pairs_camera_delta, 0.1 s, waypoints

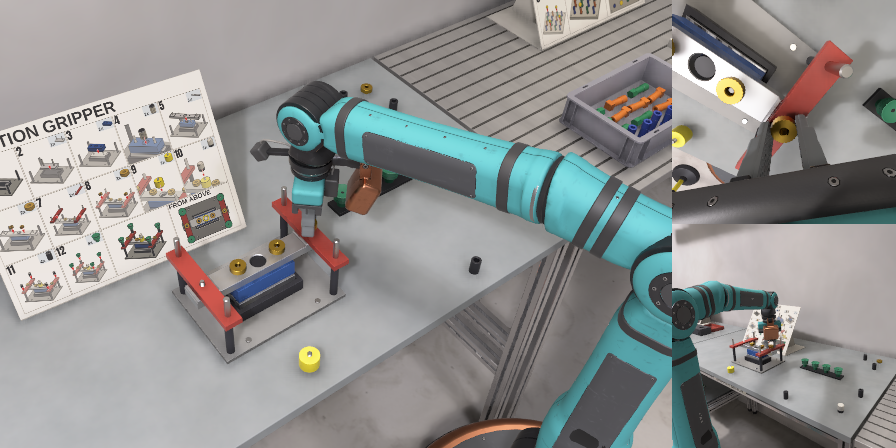R -45 -3 1277, -5 69 72, 8 -71 70, 26. Base. Camera 1031, 4 -70 -72

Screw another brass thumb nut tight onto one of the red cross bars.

position x=+0 y=-1 z=+0 rotation rx=-0.8 ry=+12.3 rz=+12.5 grip=-12 | base forward=+0 left=+0 turn_left=+0.0
